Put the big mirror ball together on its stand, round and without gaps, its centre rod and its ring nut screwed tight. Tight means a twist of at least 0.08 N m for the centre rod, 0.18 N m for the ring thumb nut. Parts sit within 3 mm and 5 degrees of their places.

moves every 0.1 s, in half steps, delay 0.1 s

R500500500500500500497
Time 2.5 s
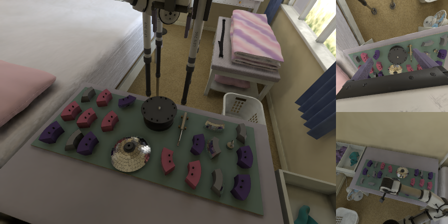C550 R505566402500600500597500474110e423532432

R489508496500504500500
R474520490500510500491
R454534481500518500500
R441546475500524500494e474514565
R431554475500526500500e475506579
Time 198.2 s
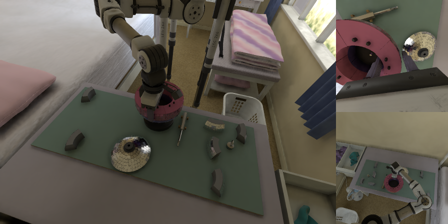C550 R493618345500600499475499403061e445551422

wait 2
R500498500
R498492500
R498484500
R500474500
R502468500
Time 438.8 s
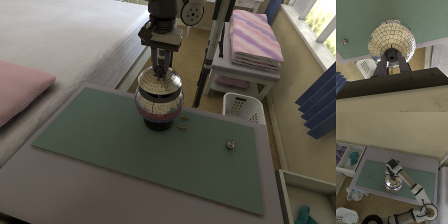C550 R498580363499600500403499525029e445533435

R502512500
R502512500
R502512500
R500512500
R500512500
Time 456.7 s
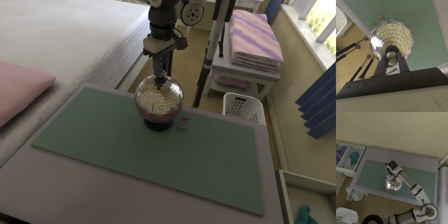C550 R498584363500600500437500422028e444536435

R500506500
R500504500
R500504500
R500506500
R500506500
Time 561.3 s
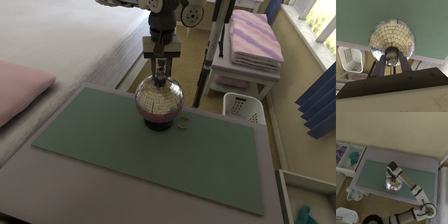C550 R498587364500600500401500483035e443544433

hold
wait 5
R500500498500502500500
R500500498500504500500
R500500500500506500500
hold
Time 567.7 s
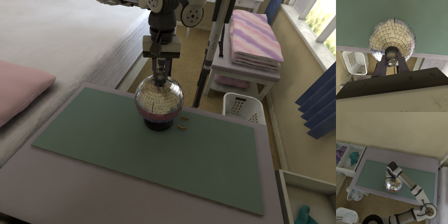C550 R498587364500600500400500493028e443543434

hold
hold
hold
hold
hold
hold
hold
hold
R500500502500502500500
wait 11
R500500500500504500500
hold
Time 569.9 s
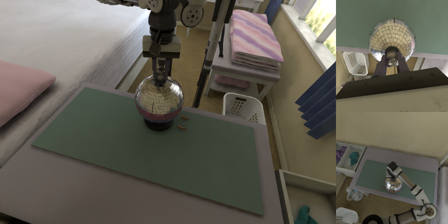C550 R498587364500600500400500494028e443543434

R500500500500506500500
R500500500500506500500
R500500500500508500500
hold
R500500500500506500500
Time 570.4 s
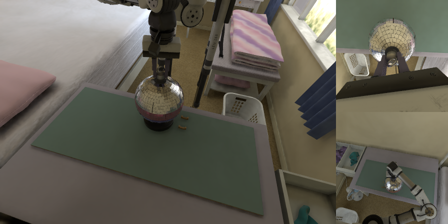C550 R498587364500600500400500498028e443543434

R500500500500506500500
R498500500500508500500
R498500498500508500500
hold
R498500498500506500500
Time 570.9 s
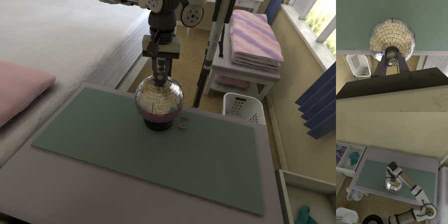C550 R498587364500600500400500502028e443542434

hold
hold
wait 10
R498500500500502500522
hold
hold
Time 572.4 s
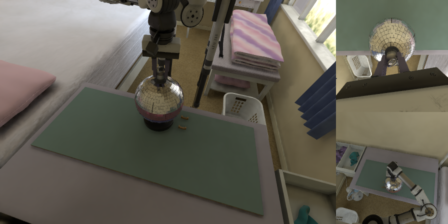C550 R498587364500600500400500504028e443542434

hold
hold
hold
R500500498500500500505
R500488498
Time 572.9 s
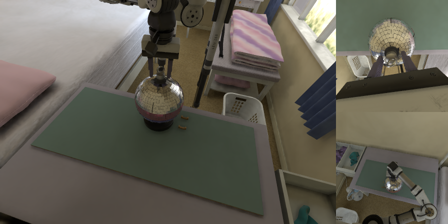C550 R498587364500600500400500505055e443542435

R502472498500500500507
R502454500
R502442500500500500507
R500436502
R503436504500500500512
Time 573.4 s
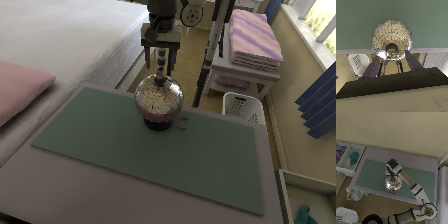C550 R498577363500600500400500505069e444538434

R503438508
R504442510500500500512
R502442512
R500442512500500500512
R500442514
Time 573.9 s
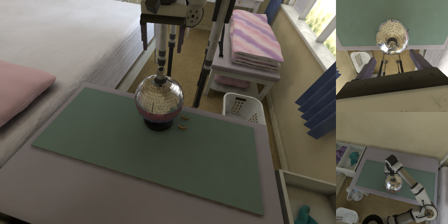C550 R498562366500600500400500505100e447530435

R503444516500500500505
R504454513
R501466508
R500482502
R500492500
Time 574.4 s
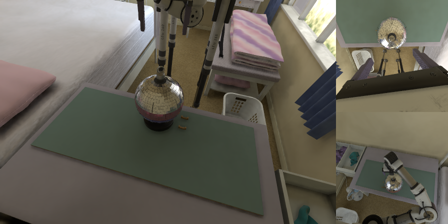C550 R499550369500600499400500505110e449525437

hold
hold
hold
hold
hold
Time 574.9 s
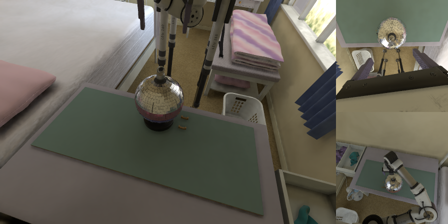C550 R499550368500600500400500505110e449524437

hold
hold
hold
hold
hold
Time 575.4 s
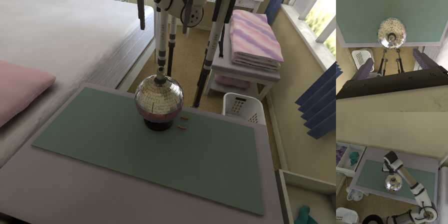C550 R499550368500600500400500505110e449524437

done
